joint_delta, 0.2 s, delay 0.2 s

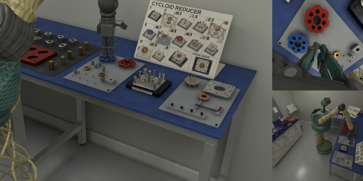R joints 136 -17 15 108 2 -26 70, 667 20 75, 1 0 -100, -76 -64 -1, 11. Torso joints 705. Base. Camera -329 -1062 722, 64 58 -50, 69 -72 5

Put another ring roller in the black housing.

R502505498503498498496489 B500500500
